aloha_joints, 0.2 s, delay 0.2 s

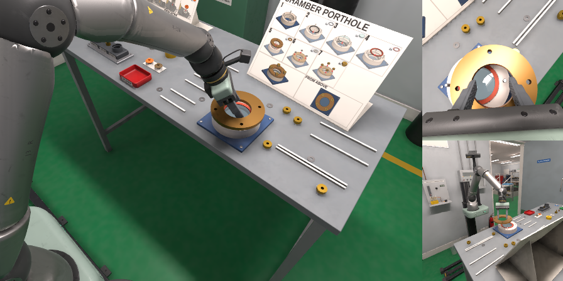R joints -5 31 1 95 -38 39 -103, 660 -19 107, 37 -34 -86, -70 -71 -1, 58. Torso joints 505. Base. Camera 174 -328 621, 50 41 -76, 66 -75 2
[-0.095, 0.538, 0.015, 1.662, -0.657, 0.689, -1.792, 0.53, 0.505, 0.000, 0.000, 0.000]

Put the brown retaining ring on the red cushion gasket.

[-0.145, 0.538, 0.006, 1.691, -0.680, 0.693, -1.727, 0.66, 0.505, 0.000, 0.000, 0.000]
